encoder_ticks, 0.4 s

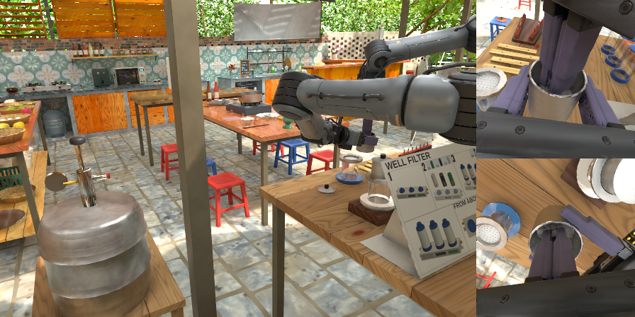R joints 113 8 -119 71 -73 30 102, 580 -78 1045, 0 1 -100, -76 65 0, 5. L joints 92 26 -122 83 16 27 -92, 581 -79 1031, 8 -96 -26, -100 -9 0, 60. Torso joints 412. Base. Camera -286 798 1354, 87 -38 -32, -41 -91 -3
3339,2141,694,2859,1217,2391,3208,5,3089,2340,664,2992,2233,2358,1001,60,412,0,0,2048

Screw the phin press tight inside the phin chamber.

3337,2139,693,2856,1216,2393,3205,18,3089,2341,664,2993,2233,2356,1001,51,412,0,0,2048
